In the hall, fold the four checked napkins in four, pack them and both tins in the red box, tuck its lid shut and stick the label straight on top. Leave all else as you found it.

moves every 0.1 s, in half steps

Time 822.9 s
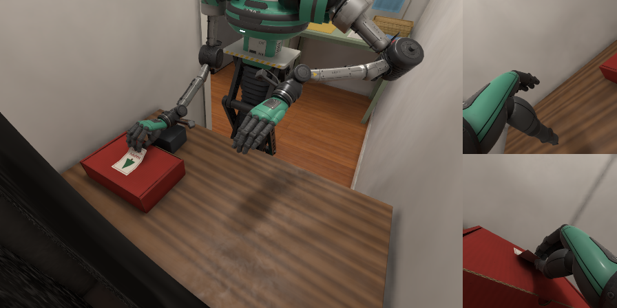C545 R423647398457561433461421453000t511542623i520551623m504552623r488570622l472572609e480609517 L515607366472590468559543568096t515512623i521394624m504394626r487393622l472396602e626567420

Rt502517493i500502501m500504502
Rt501500500i499506500m500507500
Rt500499500i498506500m501507499
Ri497506500m501507499
Ri499506500m500508500
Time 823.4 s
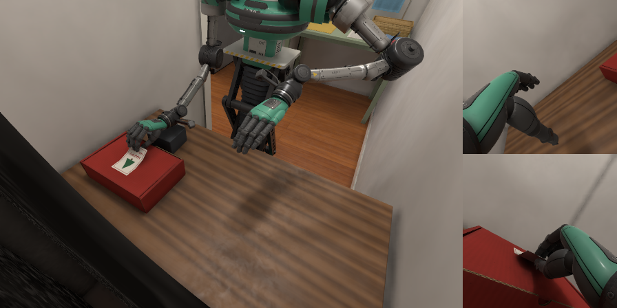C545 R423647398457561433461421453004t511542622i518560624m505562623r488570622l472572609e480609517 L515607366472590468559543568096t515512623i521394624m504394626r487393622l472396602e626567420

Ri501506499m499510501
Ri501507500m499509501
Ri501509501m499506501
hold
hold
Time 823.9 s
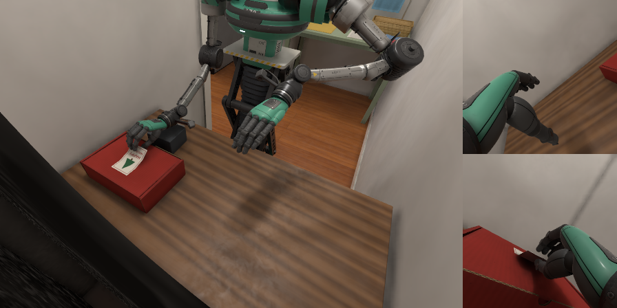C545 R423647398457561433461421453015t511542623i519571624m503573624r488570622l472572609e480609517 L515607366472590468559543568096t515512623i521394624m504394626r487393622l472396602e626567420

hold
Rt500501500
hold
R501500502
R503500505
